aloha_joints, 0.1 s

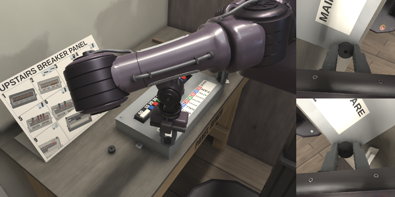R joints 55 65 -94 129 -69 -34 89, 265 -219 900, 0 0 -100, 85 -52 0, 24. L joints 79 55 -121 130 -61 -29 -92, 266 196 902, 0 0 -100, -94 -33 0, 25. Torso joints 851. Base. Camera -24 693 1572, 45 -61 -65, -81 -59 -1
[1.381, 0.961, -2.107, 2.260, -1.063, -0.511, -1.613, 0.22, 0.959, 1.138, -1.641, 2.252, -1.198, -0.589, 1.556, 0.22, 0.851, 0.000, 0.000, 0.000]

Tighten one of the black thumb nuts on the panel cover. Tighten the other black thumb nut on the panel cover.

[1.436, 0.933, -2.173, 2.263, -1.030, -0.505, -2.116, 0.00, 0.919, 1.136, -1.597, 2.250, -1.225, -0.593, 2.093, 0.00, 0.852, 0.000, 0.000, 0.000]
